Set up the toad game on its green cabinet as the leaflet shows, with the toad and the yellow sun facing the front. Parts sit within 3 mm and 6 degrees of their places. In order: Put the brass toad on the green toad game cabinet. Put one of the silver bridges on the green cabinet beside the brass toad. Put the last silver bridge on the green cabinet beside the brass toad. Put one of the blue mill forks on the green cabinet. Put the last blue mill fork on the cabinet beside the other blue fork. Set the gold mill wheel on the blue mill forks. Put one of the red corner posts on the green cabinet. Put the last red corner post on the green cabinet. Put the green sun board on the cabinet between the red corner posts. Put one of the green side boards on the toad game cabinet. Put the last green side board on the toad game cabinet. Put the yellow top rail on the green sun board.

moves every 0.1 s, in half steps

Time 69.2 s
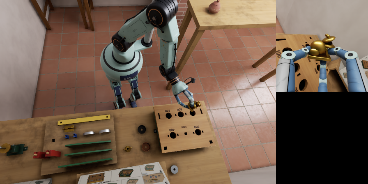C564 R588701327552528419427466441035t500461647i524512643m493508646e531602392

B514504442
B512504447
B511503452
B510503457
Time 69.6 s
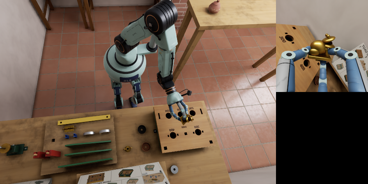C564 R575701309539528412418466453035t500461647i524512643m493508646e529602382

B509502463
B508502469
B506502476
B504501482
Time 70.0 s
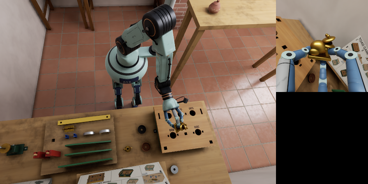C564 R567701300531528409414466461035t500461647i524512643m493508646e527602376

B503501488
hold
hold
hold
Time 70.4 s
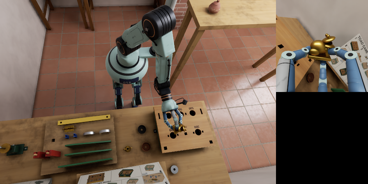C564 R565701298529528409414466462035t500461647i524512643m493508646e527602374

hold
hold
hold
R509512510497500501500
R520528520495498502500
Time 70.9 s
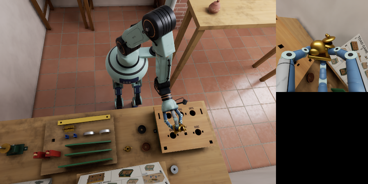C564 R565701299529528408414466462035t500461647i524512643m493509646e528602374

R535548532492498505500
R545562540491498507500
R550574544489498507500
R544578542490496505500
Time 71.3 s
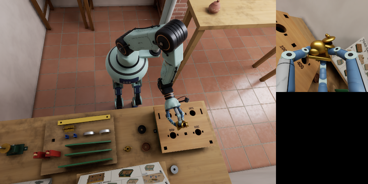C564 R575715307529523407416459463035t500461647i524512643m493508646e544615369

R528574527494498504500
R513566511497500503500
R505554504
R500538500
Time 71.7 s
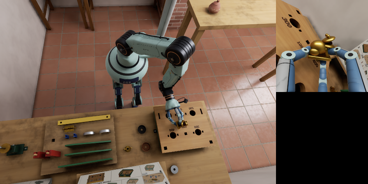C564 R579729311530520407418456464035t500461647i524512643m493508646e556630364

R497520501
hold
R500498500
hold
hold
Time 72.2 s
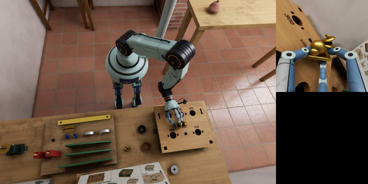C564 R579732311530521407418456464035t500461647i524512643m493508646e557633363

R500500500
R500504500
R500506500
R499506502
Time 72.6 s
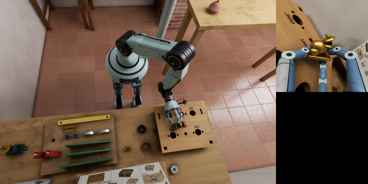C564 R579733310530520407418456464035t500461647i524512643m493508646e557634363

R499506502
R500506500
hold
hold
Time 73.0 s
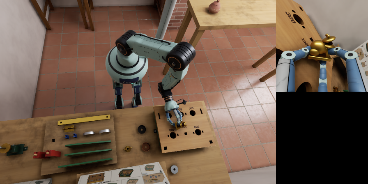C564 R579734311530520407418456464035t500461647i524512643m493509646e558635362

hold
Rt500514496i506503500m505483493
Ri508505501
Ri509505502
Ri510506502
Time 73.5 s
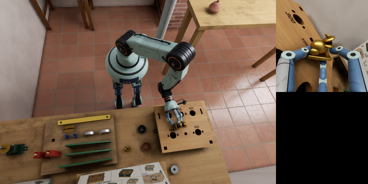C564 R579734311530520407417456464040t500461647i529516644m493508646e558635362

Ri511505502
Rt500511498i511503502m504483494
Ri512501501
hold
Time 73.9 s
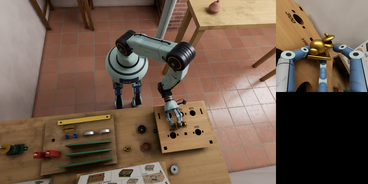C564 R579734311530520407417456464046t500459647i539520646m495508646e558635362

Ri505501498
Ri504502498
Rt500509499i503503498
Rt500509498i503503497
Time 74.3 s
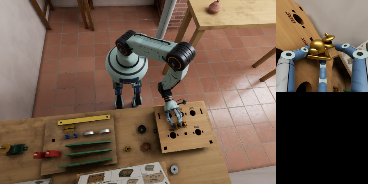C564 R579734311530520407418456464051t500459648i544523644m494507646e558635362

Rt500488500i504505501m496503500
Rt500486500i501503502
Rt500485500i499501502
Rt500487499i500501502m497505500
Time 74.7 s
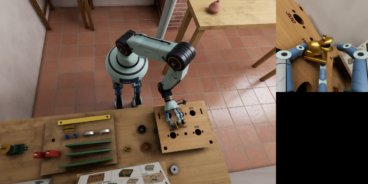C564 R579734311530520407418456464065t500444648i545526645m490510646e558635362

R500500500t500496499i502501502m497505500
Rt500503499m497504499
Rt500508500i502501501m496503499
Rt500507500m495501499
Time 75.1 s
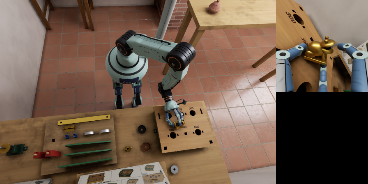C564 R579734311530520407418456464071t500446647i548528647m485514646e558635362

Rm494500499
Rm494499499
Rm494501501
Rm497501501
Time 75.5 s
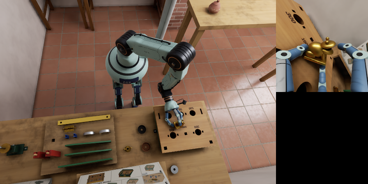C564 R579734311530520407418456464072t500449647i548528647m479514645e558635362

Rm498500502
hold
R500500504t500501500
R500500511m500499500
R498500516
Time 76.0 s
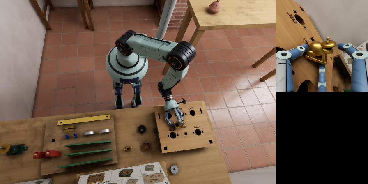C564 R579734312530520407418456464073t500449647i548528647m477514647e558635363

R495500519
R491500524
R490498533
R489496534
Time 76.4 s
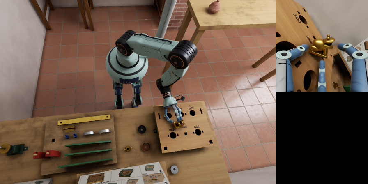C564 R577734318530521407418456464073t500449647i548528647m477514647e561635365

R491494531
R496496518
hold
hold
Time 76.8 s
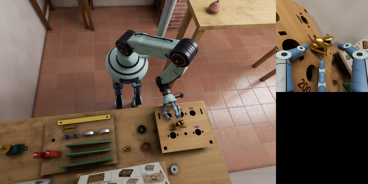C564 R576733321530520407418456464073t500449647i548528647m477514647e562635367

R497488508t500505500i495497500m487507500
R496474516i490494500
R496466516502496505500t500505500i490494500
R499466508504490512500t500505500i496498500
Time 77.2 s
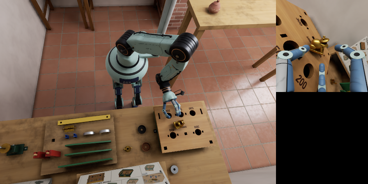C564 R575727324531522408420454462072t500454647i540523647m465520647e561629370

R504472500506486519500i496498500
R510480491507482526500i496498499m503499499
R510484489510478529500t500507499i489494498m510494498
R507484488511476528500t500501500i498499500m499501500
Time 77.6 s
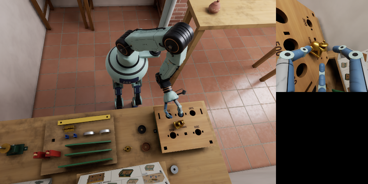C564 R577724323537532413433444451064t500458647i536521646m467519646e550617372

R507484488512476526500
R507484488514476526500
R507482488514476526500
R504484489514476526500
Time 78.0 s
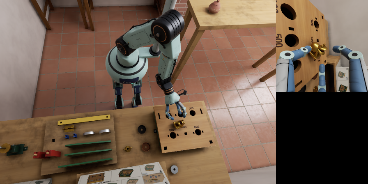C564 R579720320544549425459437434067t500459647i536521647m464521647e537606374

R504486489516476527500
R506486489516476527500
R508488490514476524500
R508490490516476525500
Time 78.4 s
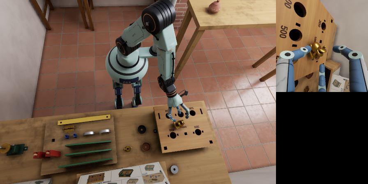C564 R580718319545565439484439422067t500458647i536521647m464521647e526599379

R508492490516476527500
R508490490514476526500
R510490491514476524500
R510488491514476524500
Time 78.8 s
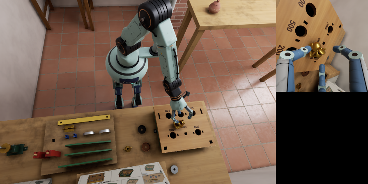C564 R582717317541579455510447416067t500458647i536521647m464521647e522597381

R510488491514476524500
R510488491514476524500
R510488491514474524500
R510486491514474524500
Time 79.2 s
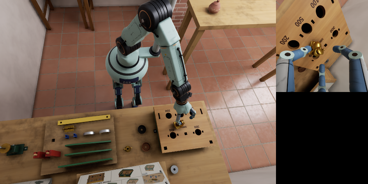C564 R584714315532590470535459416067t500458647i536521647m464521647e523597380

R510488489514476526500
R510490489512476526500
R510490489512476526500
R508492490512476526500
